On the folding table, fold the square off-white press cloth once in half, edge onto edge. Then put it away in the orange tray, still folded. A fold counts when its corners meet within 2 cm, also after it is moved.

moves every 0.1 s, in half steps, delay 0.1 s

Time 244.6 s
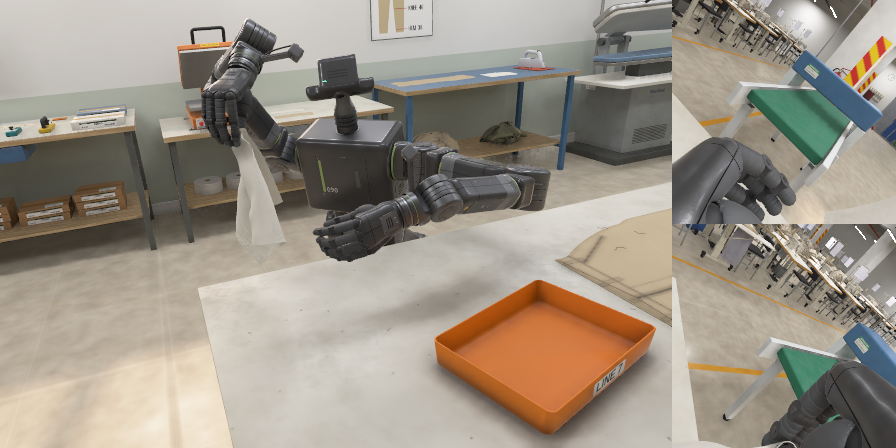C523 R449551481487596476471473408000t515541625i523548625m506548626r487547622l472549609e427539581 L490591462409526533534500594031t515476625i521430625m504430625r487429621l473428609e602596517

R511492506494484527500
R511492506494484527500
R511492506492484527500
R509492506492484527500
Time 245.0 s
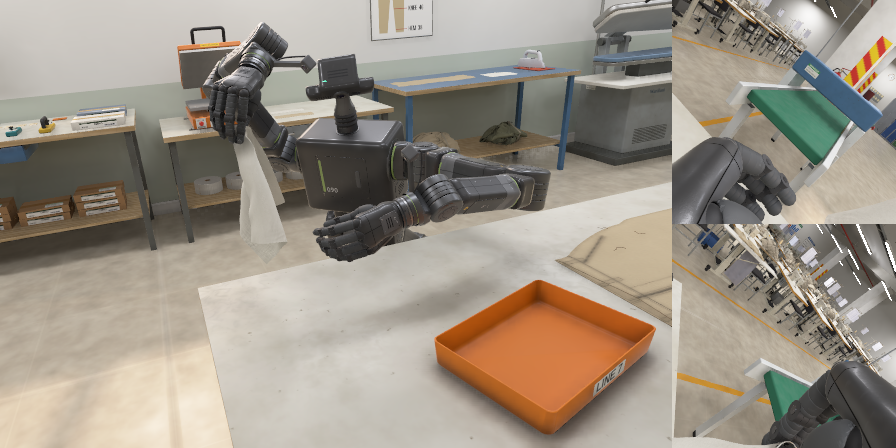C523 R451550481473592471486466407000t515541625i523548625m506548626r487547622l472549609e427538583 L490591462409526533534500594031t515476625i521430625m504430625r487429621l473428609e602596517

R511492506494484527500
R511492506494484527500
R511494506494484527500
R509494506492484527500e491504502
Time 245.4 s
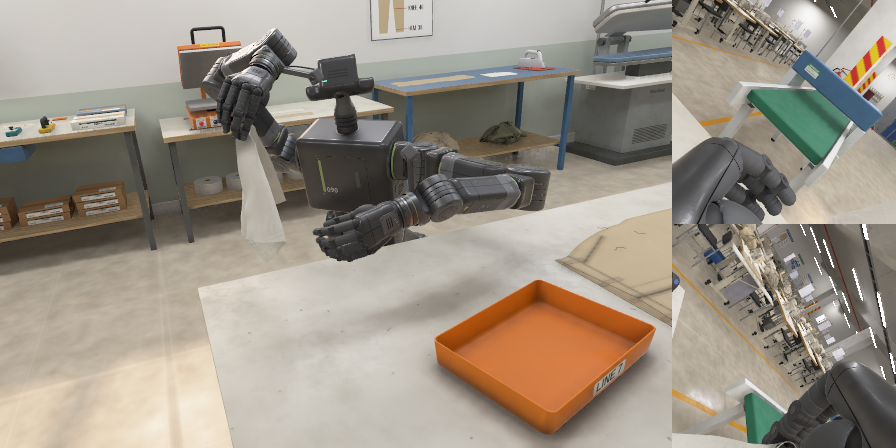C523 R453548482459583463504461408000t514541625i523548625m506548626r487547622l472549609e426536585 L490591462409526533534500594031t515476625i521430625m504430625r487429621l473428609e602596517

R509494506492484527500e489506502
R509494506494484527500
R510490508494484527500
R510492508494484527500
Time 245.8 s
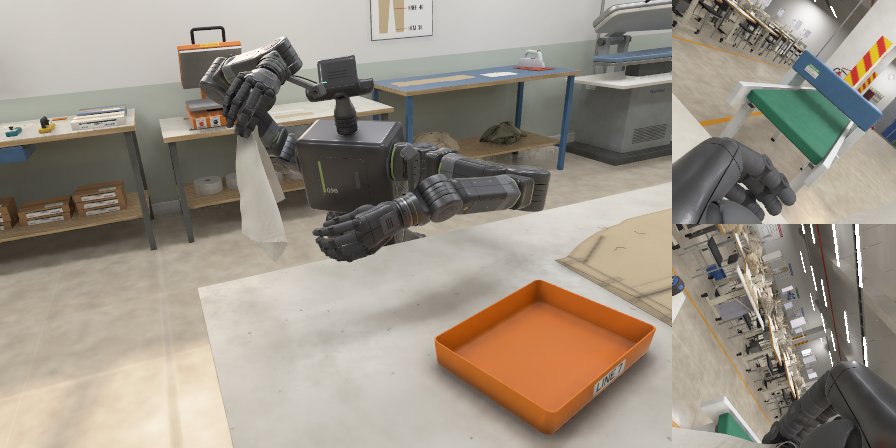C523 R454547482449572454523459412000t514541625i523548625m506548626r487547622l472549609e424536586 L490591462409526533534500594031t515476625i521430625m504430625r487429621l473428609e602597517

R509494508493484525500
R505496505493486523500
R503496505496490520500
R505496505497490516500
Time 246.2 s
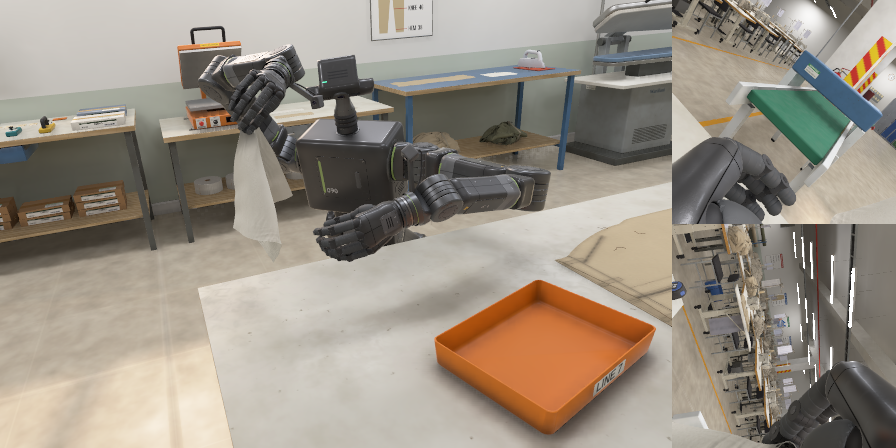C523 R456545482442560444539461417000t514541625i523548625m506548626r487547622l472549609e423535589 L490591462409526533534500594031t515476625i521430625m504430625r487429621l473428609e602597517

R505496505497492512500
R503496505498494510500
hold
hold
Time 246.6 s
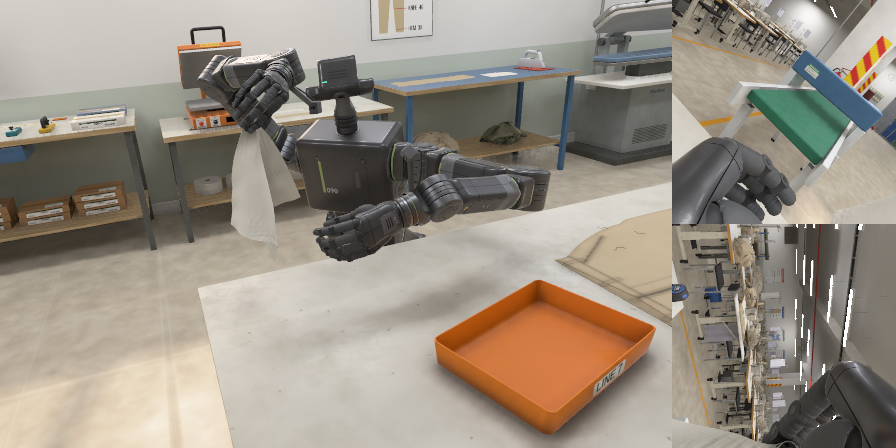C523 R457545482440554441547463420000t514541625i523548625m506547626r487547622l472549609e422535590 L490591462409526533534500594031t515476625i521430625m504430625r487429621l473428609e602597517

hold
hold
hold
R497496503
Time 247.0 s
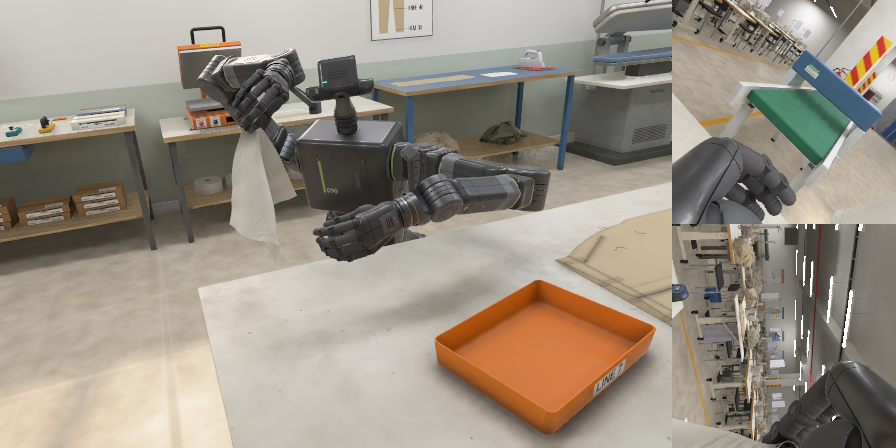C523 R457545482440554441546463420000t514541625i523548625m506547626r487547622l472549609e422535590 L490591462409526533534500594031t515476625i521430625m504430625r487429621l473428609e602597517

hold
hold
R499498504
hold
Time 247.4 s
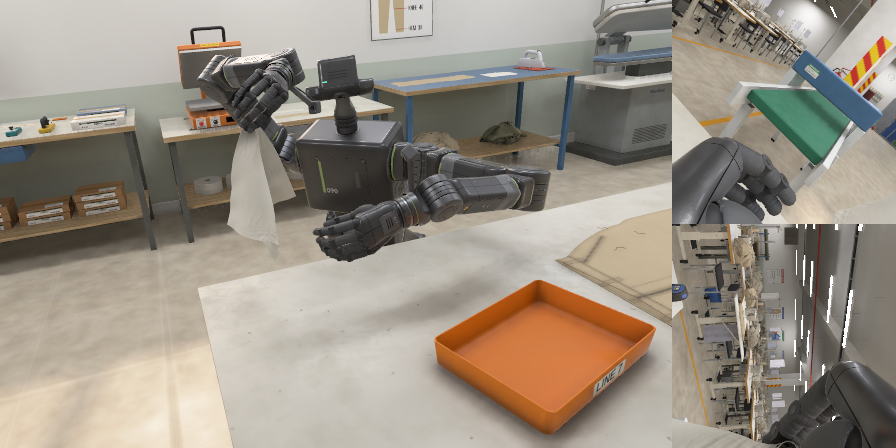C523 R457545482440554441546463420000t514541625i523548625m506547626r487547622l472549609e422535590 L490591462409526533534500594031t515476625i521430625m504430625r487429621l473428609e602597517

hold
hold
hold
hold
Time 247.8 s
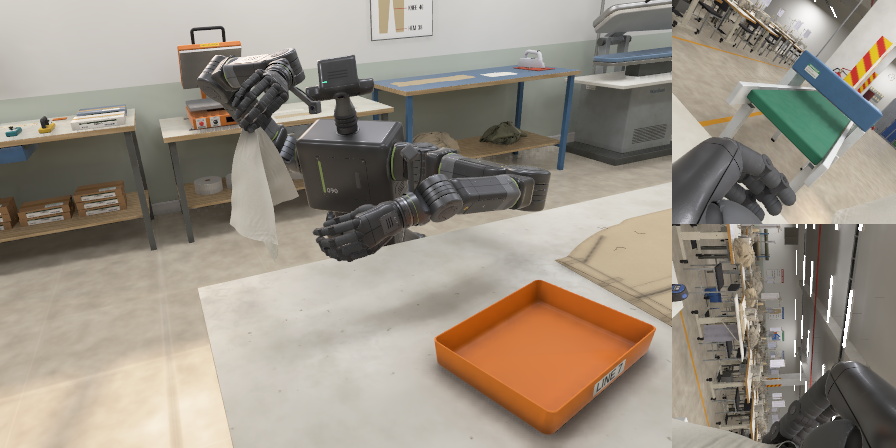C523 R457545482440554441546463420000t514541625i523548625m506547626r487547622l472549609e422535590 L490591462409526533534500594031t515476625i521430625m504430625r487429621l473428609e602597517

hold
hold
hold
hold
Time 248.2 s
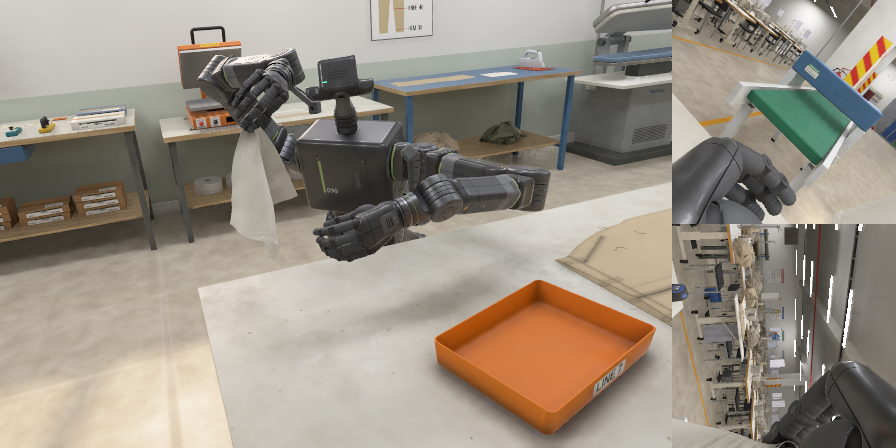C523 R457545482440554441546463420000t514541625i523548625m506547626r487547622l472549609e422535590 L490591462409526533534500594031t515476625i521430625m504430625r487429621l473428609e602597517

hold
hold
hold
L493496521502500500500e507488506
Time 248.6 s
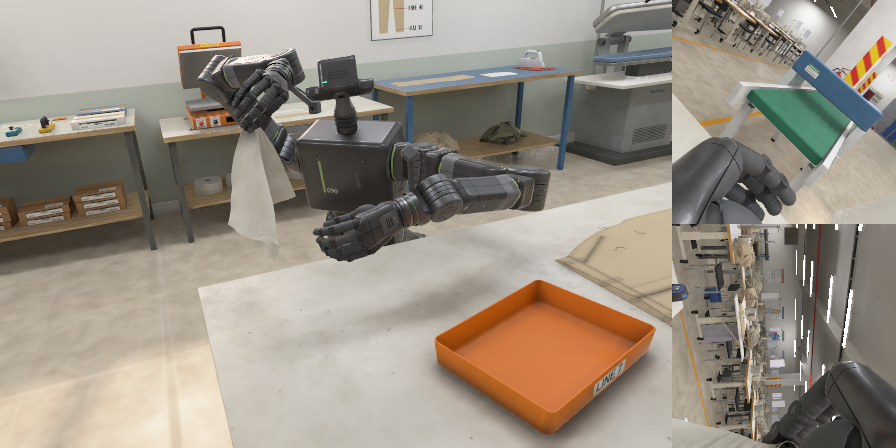C523 R457545482440554441546463420000t514541625i523548625m506547626r487547622l472549609e422535590 L490591462409526533534500594031t515476625i521430625m504430625r487429621l473428609e602597517

L489494543502498502500
L485490560501494504500
L484490566501494504500
L481488568501494506500
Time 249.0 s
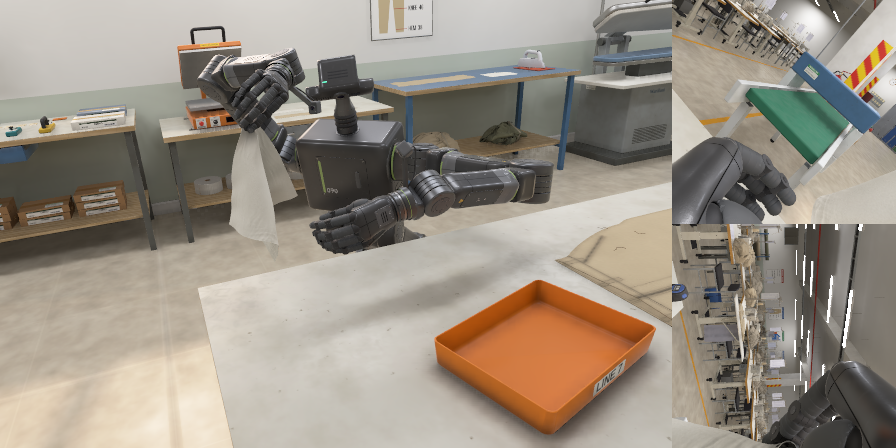C523 R457545483440554441546463420000t514541625i523548625m506547626r487547622l472549609e422535590 L487590472408523530531500595031t515476625i521430625m504430625r487429621l473427609e606592520

L481490568501494506500
L484492564503496505500
L485492558503496505500
L485494552
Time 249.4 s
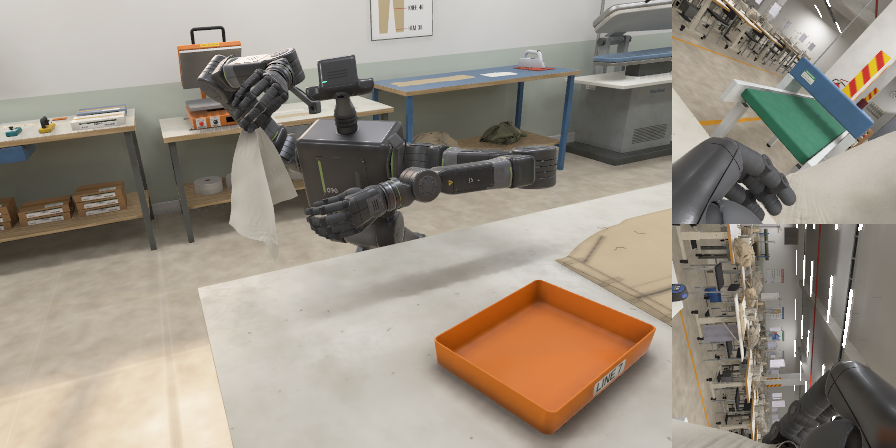C523 R457545483440554441546463420000t514541625i523548625m506547626r487547622l472549609e422535590 L484589483406520527528500596031t515476625i521430625m504430625r487429621l473427609e608586523

L487494540502496502500
L492494527
L497496516500498502500
hold
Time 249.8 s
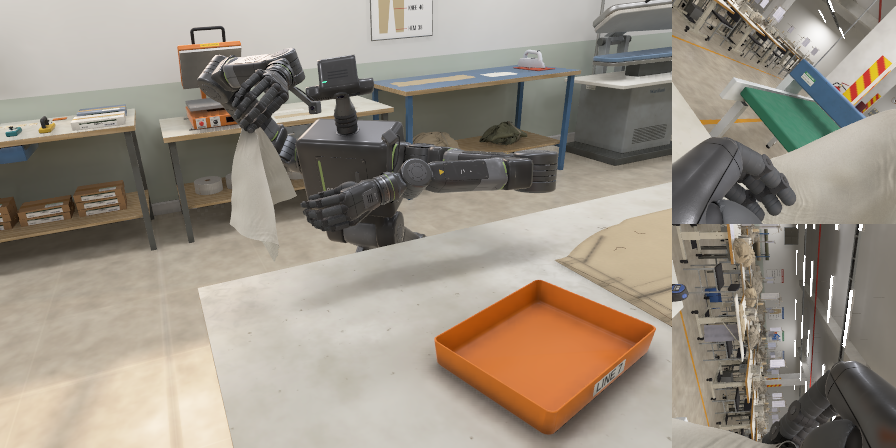C523 R457545482440554441546463420000t514541625i523548625m506547626r487547622l472549609e422535590 L482588490405518525525500597031t515476625i521430625m504430625r487429621l473427609e609589523

hold
hold
hold
hold
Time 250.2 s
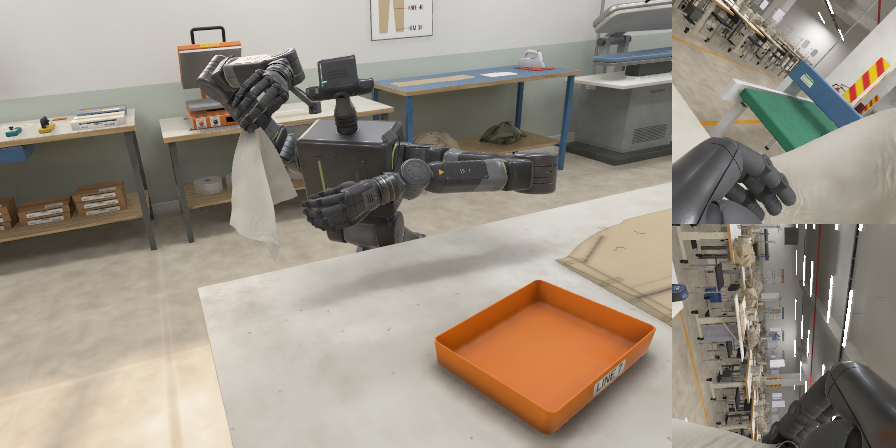C523 R457545482440554441546463420000t514541625i523548625m506547626r487547622l472549609e422535590 L482588490405517525525500597031t515476625i521430625m504430625r487429621l473427609e609590523

L498498502
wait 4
L492492519
L483488533
L472486543
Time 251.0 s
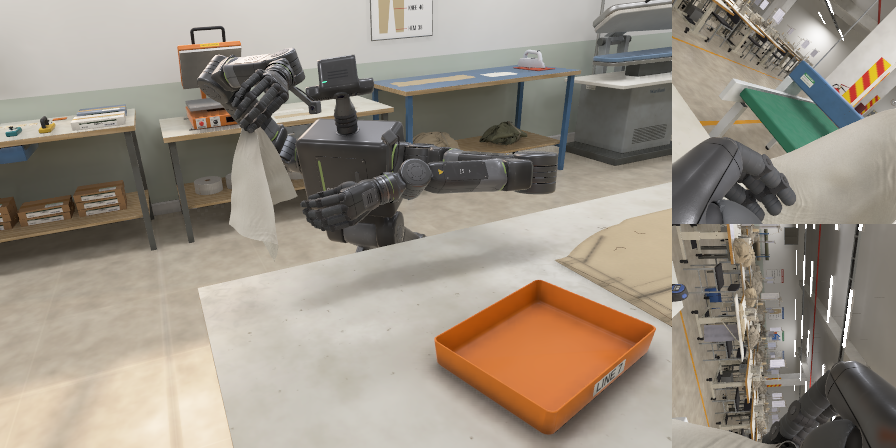C523 R457545482440554441546463420000t514541625i523548625m506547626r487547622l472549609e422535590 L482588491405517525525500597031t515476625i521430625m504430625r487429621l473427609e608590523

L464488541
L458492532
L456498523
L460500514
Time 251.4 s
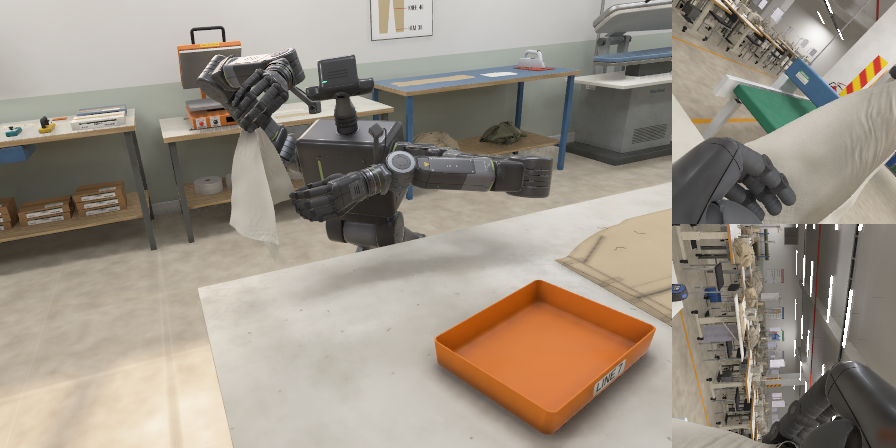C523 R457545483440554441546463420000t514541625i523548625m506547626r487547622l472549609e422535590 L475586498405518525525500597031t515476625i521430625m504430625r487429621l473427609e603590518

L469500510
L484498507
L495498505
hold
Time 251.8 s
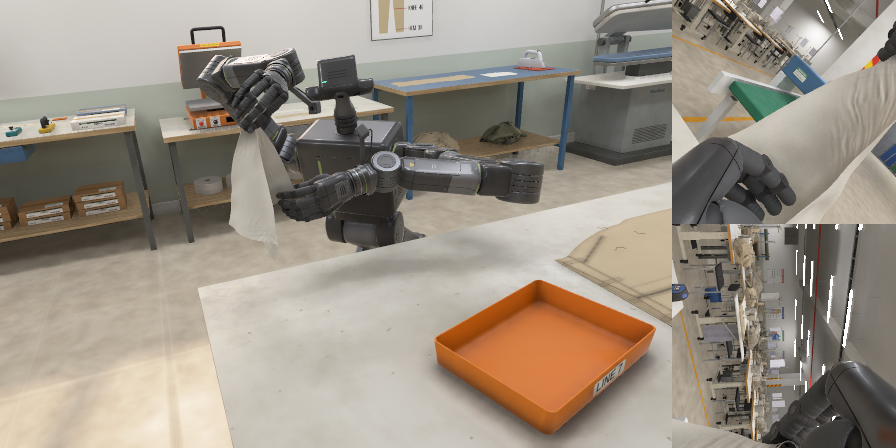C523 R457545482440554441546463420000t514541625i523548625m506547626r487547622l472549609e422535590 L469586500405517525525500597031t515476625i521430625m504430625r487429621l473427609e597591514

hold
hold
hold
hold
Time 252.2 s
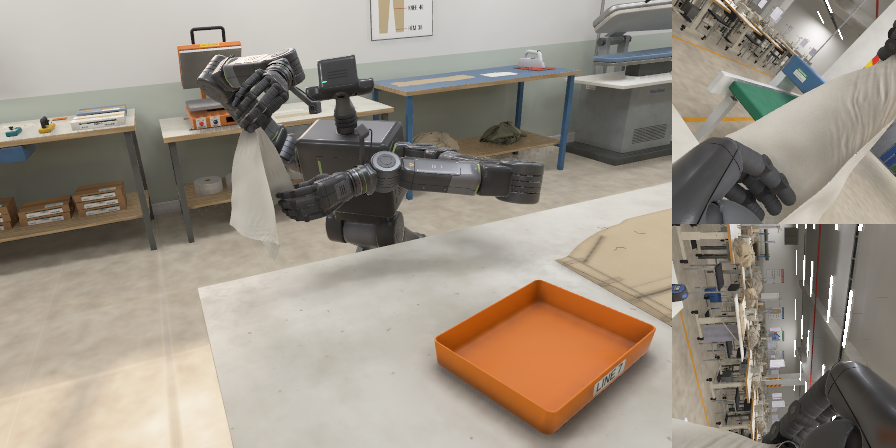C523 R457545482440554441546463420000t514541625i523548625m506547626r487547622l472549609e422535590 L469586500405517525525500597031t515476625i521430625m504430625r487429621l473427609e597591514

hold
hold
hold
hold
hold
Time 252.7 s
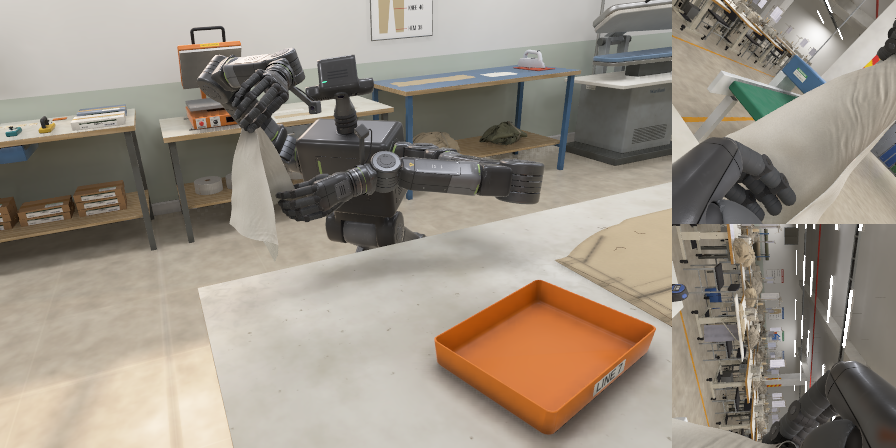C523 R457545482440554441546463420000t514541625i523548625m506547626r487547622l472549609e422535590 L469586500405517525525500597031t515476625i521430625m504430625r487429621l473427609e597591514

L493500505t500496500i500501500m500501500l500501500
L489502506t500492500i500505500m500505500r500504500l500505500
L489502506
Lt500494500i500505500m500505500r500504500l500505500
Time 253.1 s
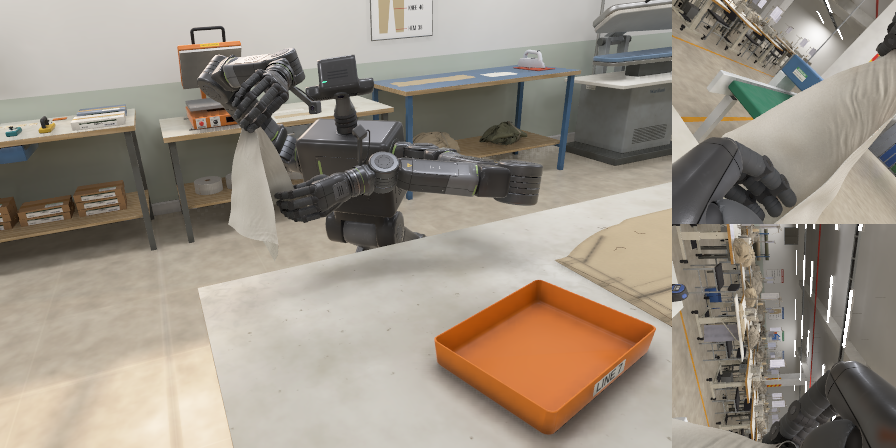C523 R457545482440554441546463420000t514541625i523548625m506547626r487547622l472549609e422535590 L467587501405518525525500597021t515470625i521434626m504434625r487432621l473431609e596592513

Lt500494500i500506500m500505500r500504500l500505500
Lt500494500i500505500m500505500r500504500
Lt500494500i500506500m500505500r500504500l500504500
Lt500494500i500506500m500505500r500504500l500504500
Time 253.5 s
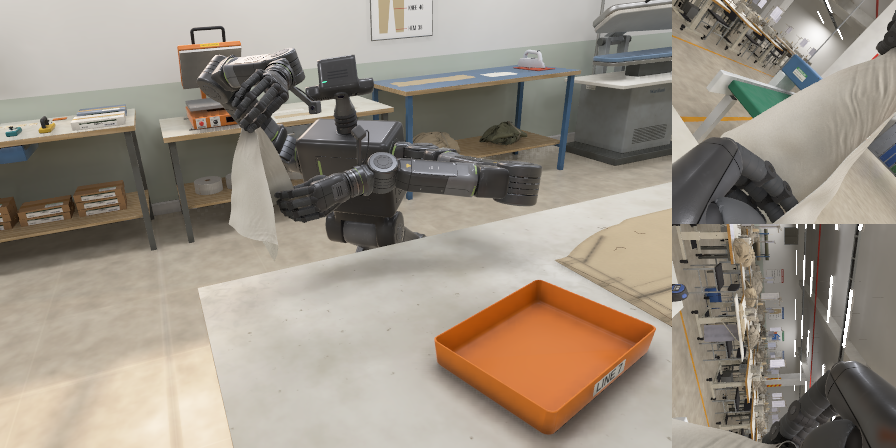C523 R457545482440554441546463420000t514541625i523548625m506547626r487547622l472549609e422535590 L467587501405517525525500597010t515464625i521440626m504439625r487436621l473436609e596592513

Lt500494500i500506500m500505500r500504500l500504500
Lt500494500i500506500m500505500r500504500l500504500
Lt500494499i500506499m500505499r500505500l500504500
Lt500494499i500508499m500506500r500505500l500504500
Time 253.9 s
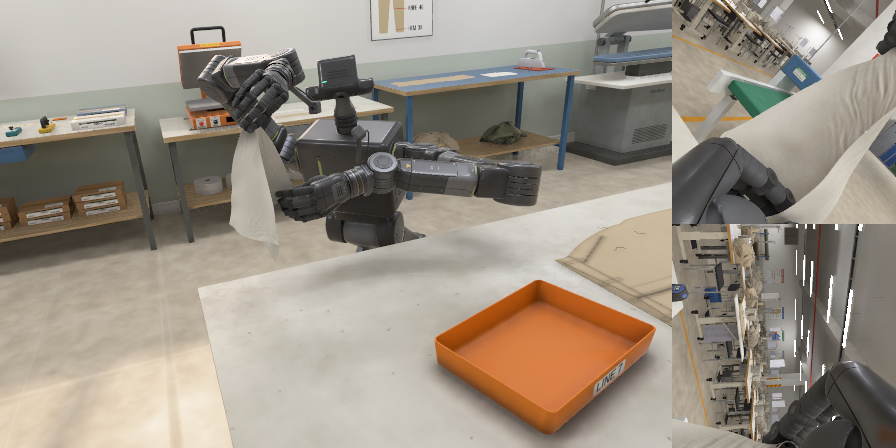C523 R457545482440554441546463420000t514541625i523548625m506547626r487547622l472549609e422535590 L467587501405517525525500597000t515459626i521445627m504446626r487442621l472442609e596592513

Lt500496499i500508498r500505500l500505500
Lt500497499i500503499m500506500r500505500l500505500
Lt500487496i499506498m500503498r500507500l500507500
Lt502474491i498511495m500505496r500506500
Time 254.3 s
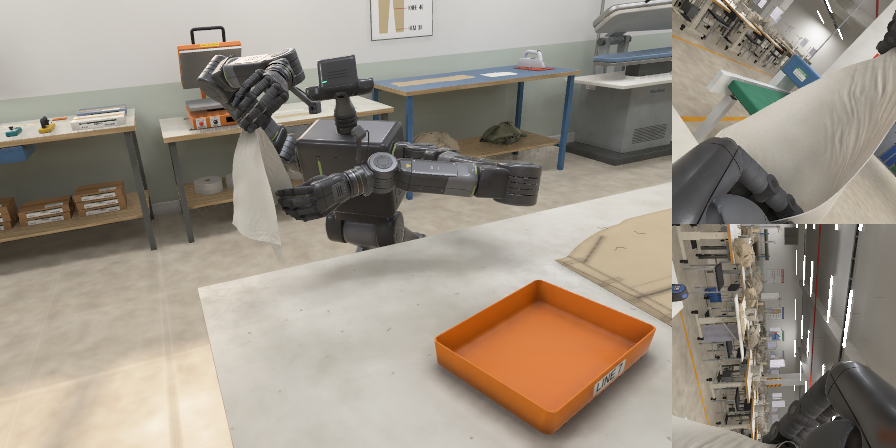C523 R457545482440554441546463420000t514541625i523548625m506547626r487547622l472549609e422535590 L467587501405517525525500597000t515462626i521448626m504450626r487449622l472448609e596592513

Lt503463485i498516493m501507495
Lt504461483i498518492m501509495
hold
hold
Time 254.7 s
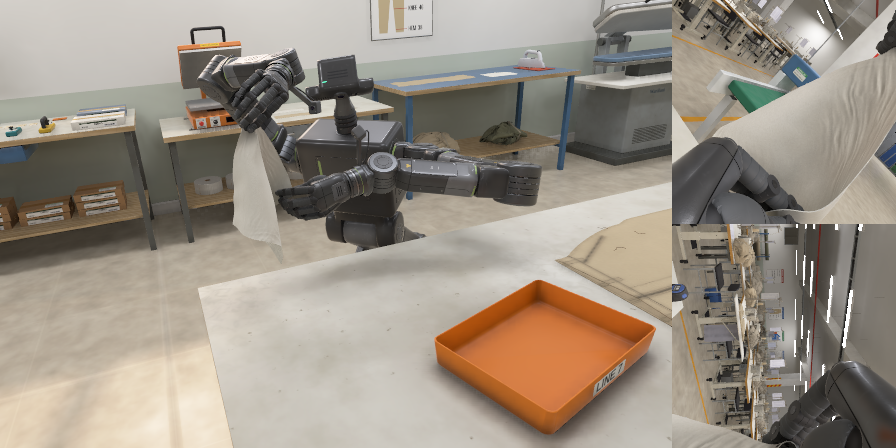C523 R457545482440554441546463420000t514541625i523548625m506547626r487547622l472549609e422535590 L467587501405517525525500597000t516458626i524447627m504449626r487453621l472452609e596592513

hold
hold
hold
hold
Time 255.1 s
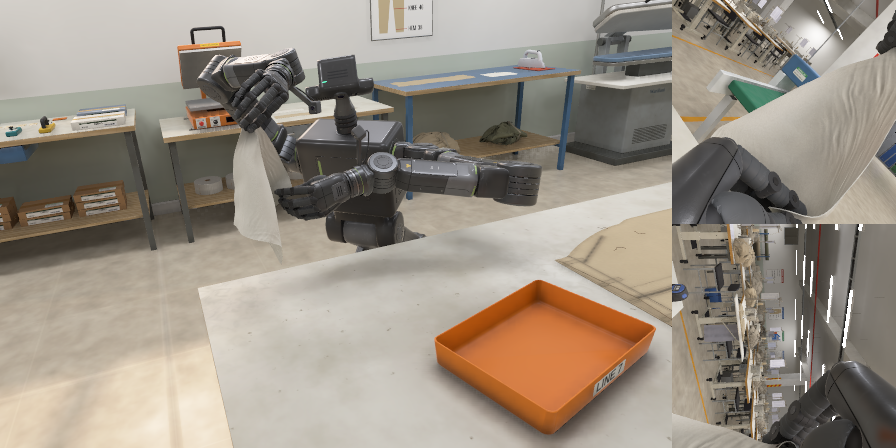C523 R457545482440554441546463420000t514541625i523548625m506547626r487547622l472549609e422535590 L467587501405517525525500597000t516456625i525446627m504449626r487453621l472452609e596592513

hold
hold
hold
hold
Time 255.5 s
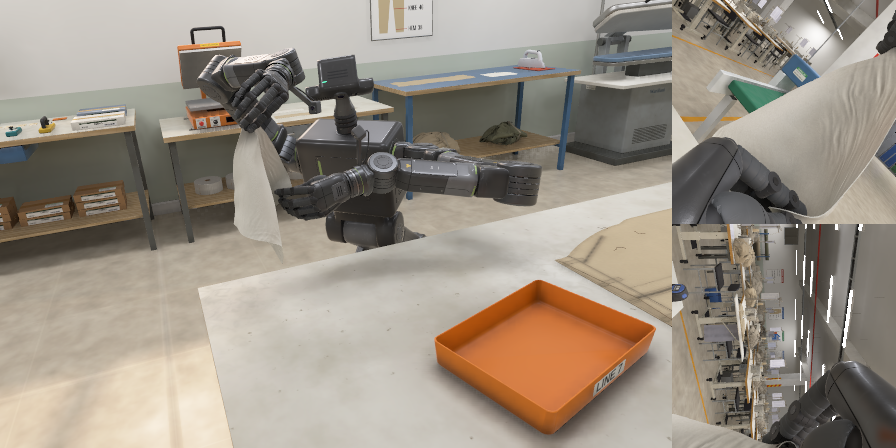C523 R457545482440554441546463420000t514541625i523548625m506547626r487547622l472549609e422535590 L467587501405517525525500597000t516456625i525446627m504449626r487453621l472452609e596592513

hold
hold
hold
hold
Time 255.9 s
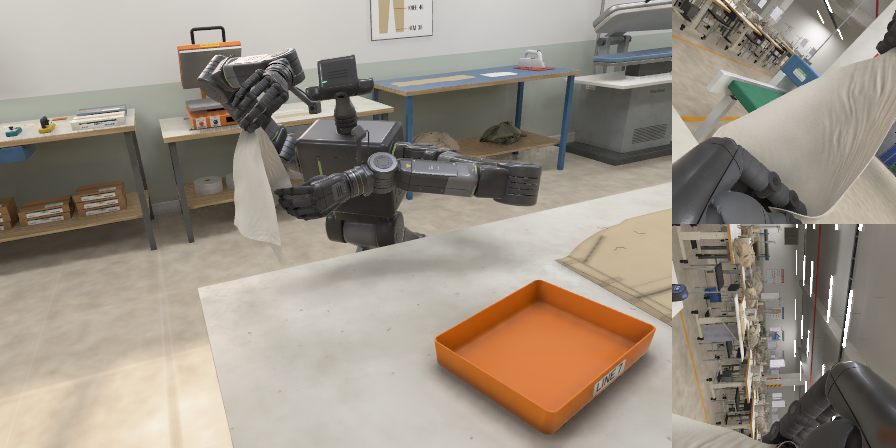C523 R457545482440554441546463420000t514541625i523548625m506547626r487547622l472549609e422535590 L467587501405517525525500597000t516456625i525446627m504449626r487453621l472452609e596592513

L500498500
R499498504499504496500 L508498491502502500500
R499498504500510490500 L519500480502502498500
R499498504501512486500 L525502471502500498500e523482517
R499500506501514484500e505506485 L528500467504500499500e523482517
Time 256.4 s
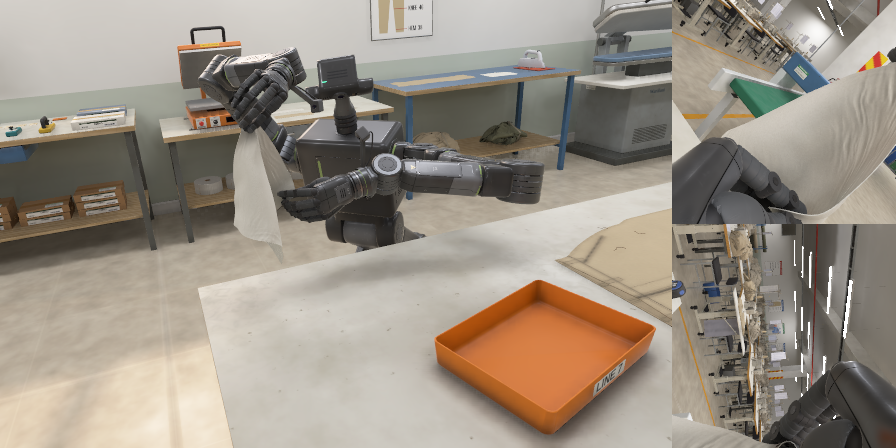C523 R457545483440557443541461418000t514541625i523548625m506547626r487547622l472549609e423535589 L470587497405518526526498596000t516456625i525446627m504449626r487453621l472452609e598592515

R497504505500516482500e501516478 L528500463505500497500
R495508503500518480500 L527502459505500497500
R497506503501520478500 L528496455505502497500
R499508506503520476500 L528494455507502497500
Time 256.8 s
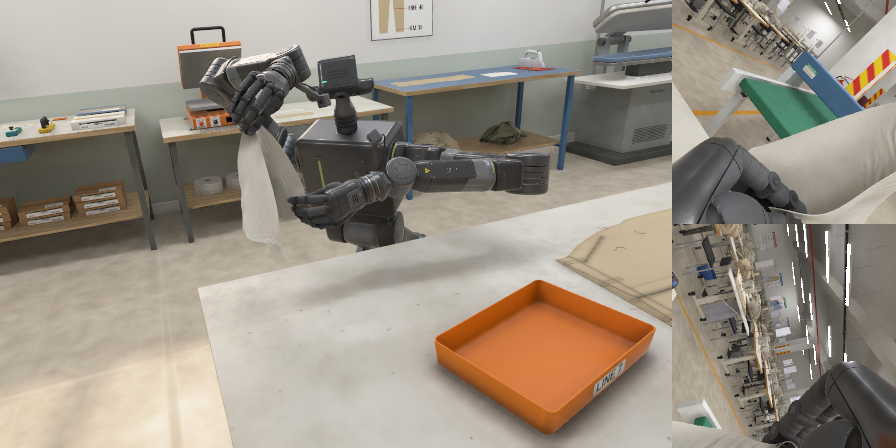C523 R456547483442565451525457413000t515542625i523548625m506547626r487547622l472549609e424536586 L476588489405518527527495596000t516456625i525446627m504449626r487453621l472452609e602588518

R498510508503520476500 L529490453507500497500
R495514505501522476500 L527490451505500497500
R495516505501522476500 L523486450505500497500
R495516505502524474500 L521486449507500497500
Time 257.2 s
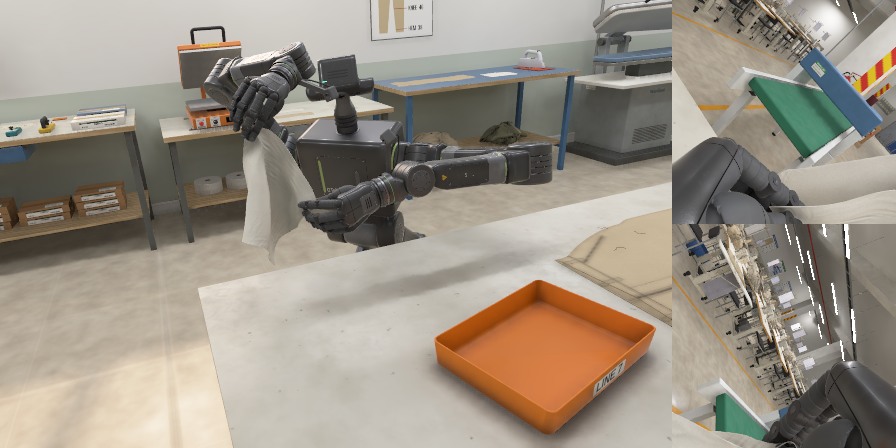C523 R456550484448576461504456410000t515541625i523548625m506547626r487547622l472549609e427537584 L482587478406518528527490596000t516456625i525446627m504449626r487453621l472452609e604583521

R497516505502524472500 L516484452507502495500
R497520505502524472500 L516482454507502497500
R494522507502522474500 L511480457507502497500e484500488
R492522507502522474500 L509478459507500497500
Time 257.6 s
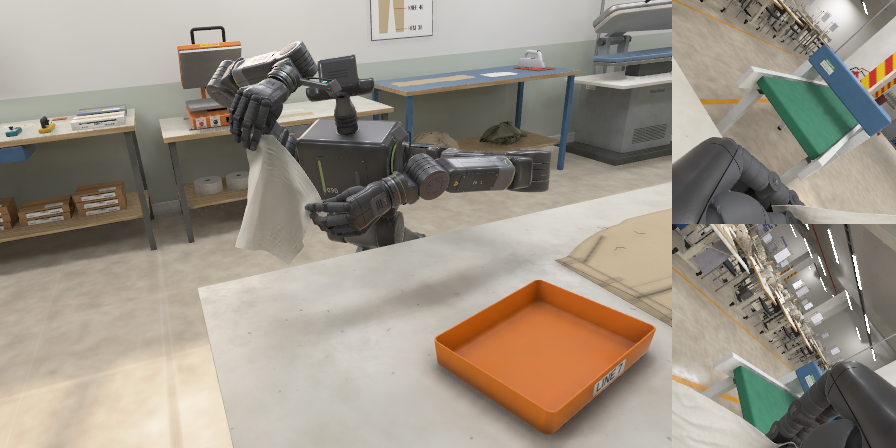C523 R456555485458586470480459411000t515542625i523549625m506547626r487547622l472549609e429538581 L486584467407519530528484595000t516456625i525446627m504449626r487453621l472452609e603587519

R494522507502524474500 L505472460505500497500
R494522507501522476500 L504476464507500497500
R494524507503522476500 L501476466507500497500
R494524507503520476500 L499474469505500497500
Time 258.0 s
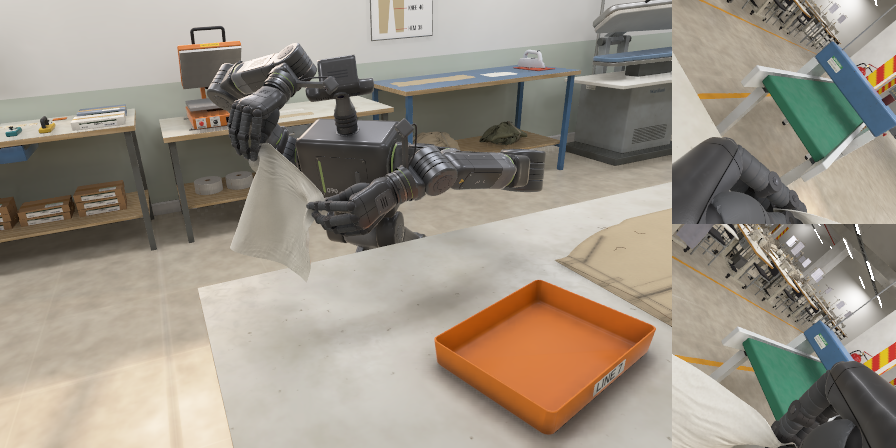C523 R456560486470593477459466415000t515542625i523549625m506547626r487547622l472549609e430540579 L487579459407519532528479594000t516456625i525446627m504449626r487453621l472452609e598585516

R495522505501520478500 L494472472505502497500
R494520507500518480500 L491472476505500497500
R494520507502518480500 L490474479504500499500
R494520507502516482500 L491476486504500499500
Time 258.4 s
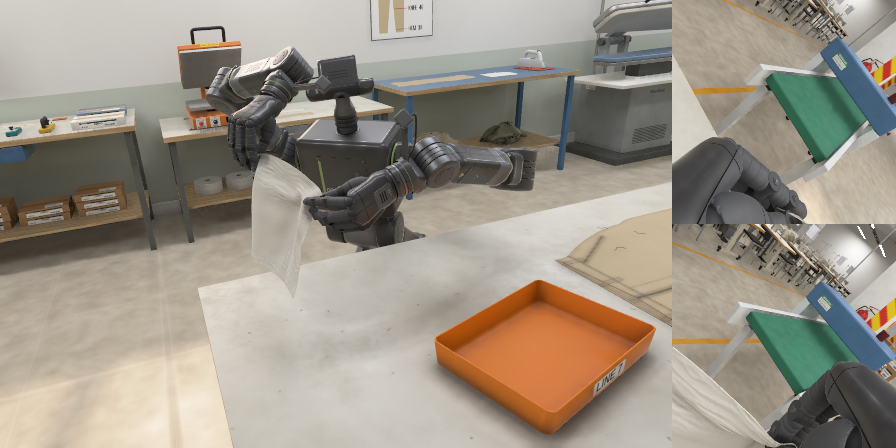C523 R455566487484597482441476423000t515542625i523549625m506546626r487547622l472549609e429542577 L486574452408520533528475593000t516456625i525446627m504449626r487453621l472452609e591583512

R497518505501514484500 L490478488504500499500
R497514505501512486500 L490480492504500499500
R497508505 L493488496
L498494502
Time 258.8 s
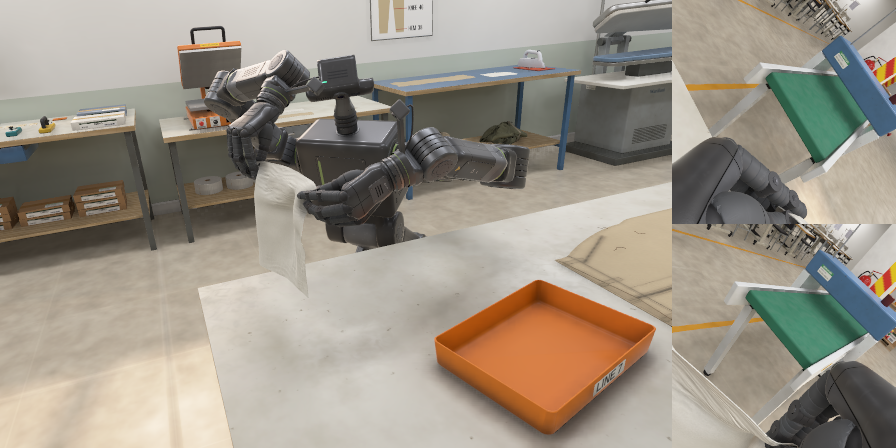C523 R455570487492598484433483428000t515542625i523549625m506546626r487547622l472549609e428543576 L484570450408519534528472592000t516455625i525446627m504449626r487453621l472452609e587581511

hold
hold
hold
hold
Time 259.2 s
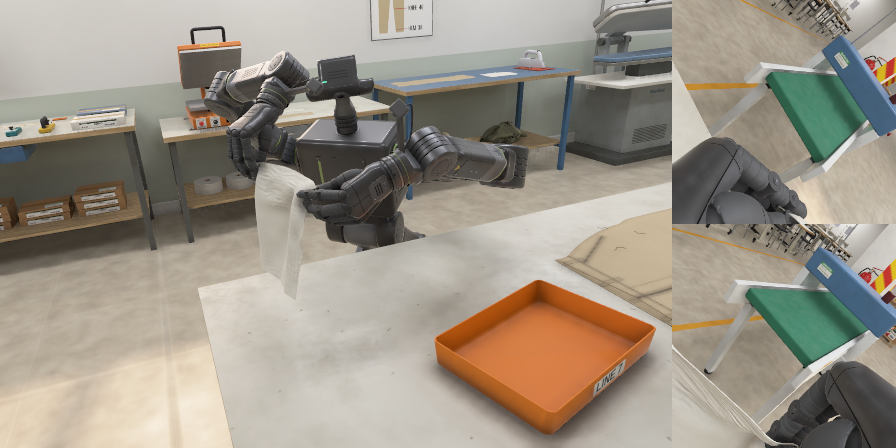C523 R455570487492598484433483428000t515542625i523549625m506546626r487547622l472549609e428544576 L484570450408519534528472592000t516455625i525446627m504449626r487453621l472452609e587581511

hold
hold
hold
hold
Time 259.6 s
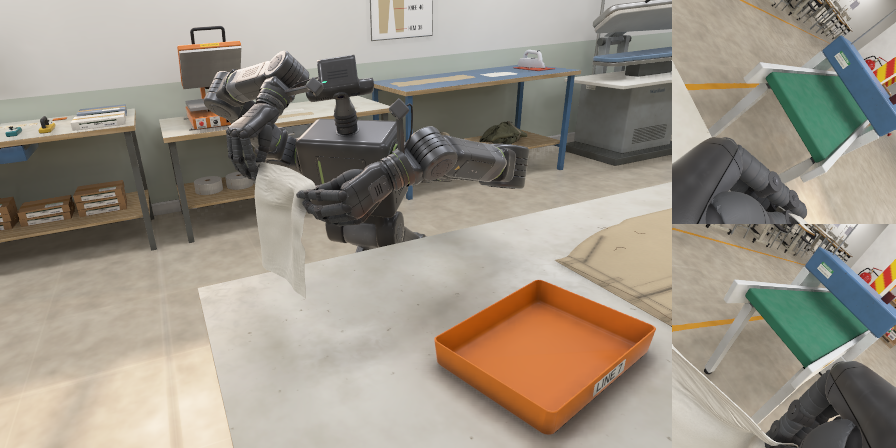C523 R455570487492598484433483428000t515542625i523549625m506546626r487547622l472549609e428544576 L484570450408519534528472592000t516455625i525446627m504449626r487453621l472452609e587581511

hold
hold
hold
hold
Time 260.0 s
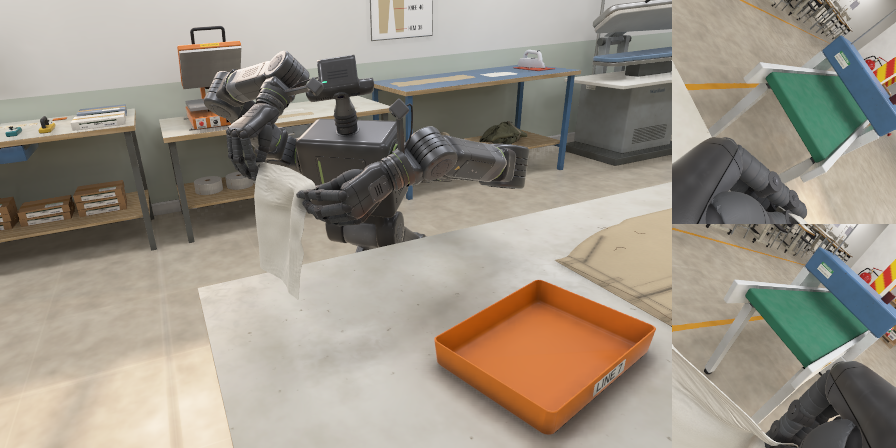C523 R455570487492598484433483428000t515542625i523549625m506546626r487547622l472549609e428544576 L484570450408519534528472592000t516455625i525446627m504449626r487453621l472452609e587581511

hold
hold
hold
hold
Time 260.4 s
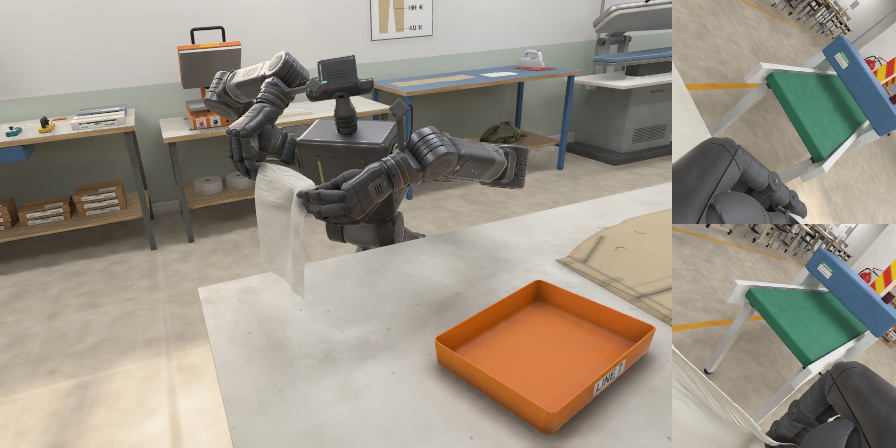C523 R455570487492598484433483428000t515542625i523549625m506546626r487547622l472549609e428544576 L484570450408519534528472592000t516455625i525446627m504449626r487453621l472452609e587581511

hold
hold
hold
hold
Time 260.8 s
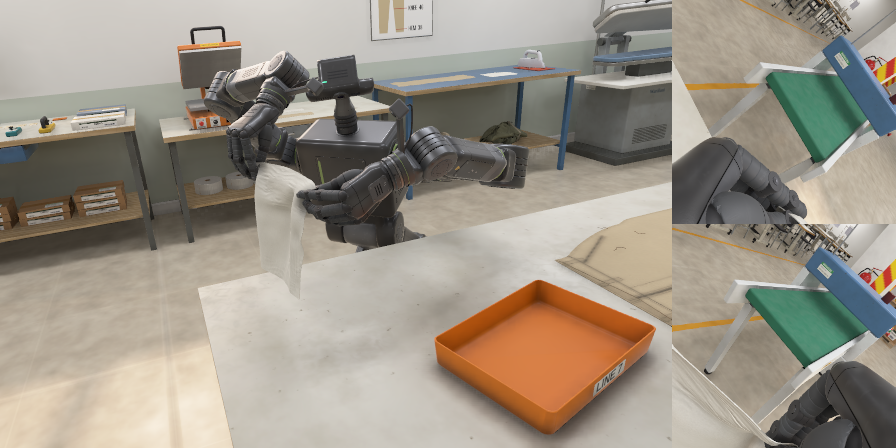C523 R455570487492598484433483428000t515542625i523549625m506546626r487547622l472549609e428544576 L484570450408519534528472592000t516455625i525446627m504449626r487453621l472452609e587581511

hold
hold
hold
hold
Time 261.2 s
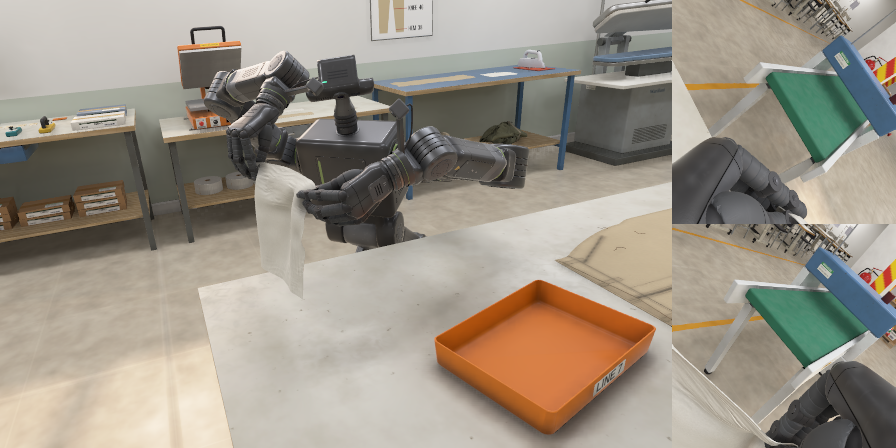C523 R455570487492598484433483428000t515542625i523549625m506546626r487547622l472549609e428544576 L484570450408519534528472592000t516455625i525446627m504449626r487453621l472452609e587581511

hold
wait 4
R499516504498500500500 L500518502
R498538502 L498538500498500502500
R496552501498500502500 L498554500
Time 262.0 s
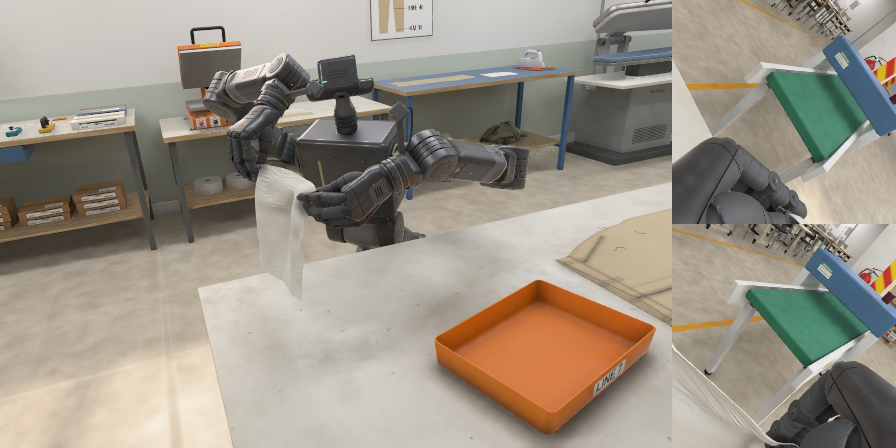C523 R455572487492598483433482428000t515542625i523549625m506546626r487547622l472549609e427544576 L484573450408519534528472592000t516455625i525446627m504449626r487453621l472452609e587581511

R497554503 L500552500498500502500e510524500
R502554509497500503500 L505554505e516524503
R511552515495500503500 L512550513500500502500e521526507
R520548521 L520550519
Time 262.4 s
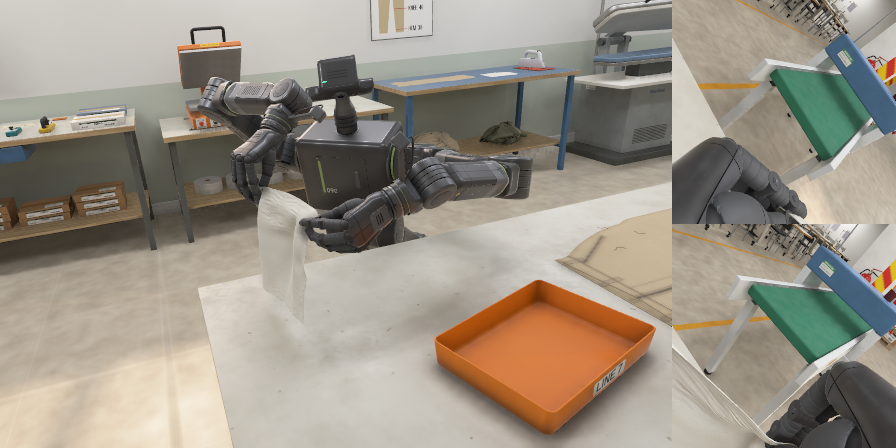C523 R455584488490598482434480428000t515542625i523549625m506546626r487547622l472549609e424547575 L484585450408519534529473592000t516455625i525446627m504449626r487453621l472452609e590587511

R527542524498500502500 L530540523
R532538530497500503500 L535538526500500498500
R538534533497500503500 L539532529
R540528533498500502500 L540526531501500496500
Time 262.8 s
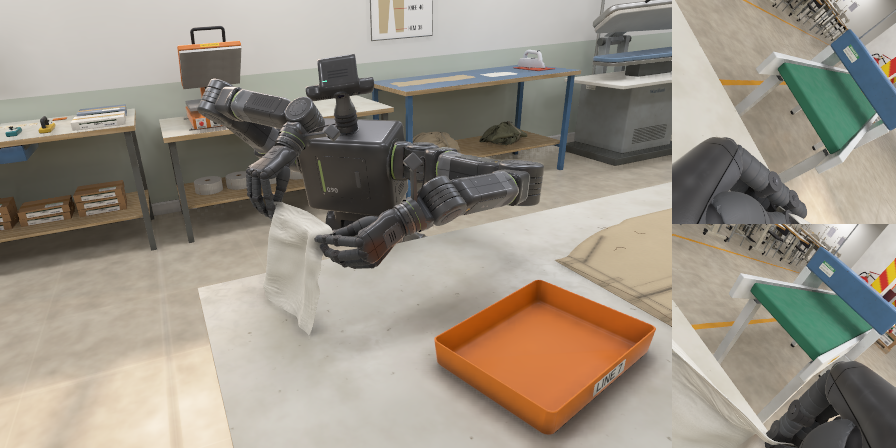C523 R461593492488597480434477428000t515542625i523549625m506546626r487547622l472549609e424548574 L491594454408519534528473592000t516455625i525446627m504449626r487453621l472452609e597592514

R540526533498500502500 L540526531503498497500
R538526533 L540526533503498495500
R540528533 L542526534503498495500
R540528533500500500500 L542524534502498492500
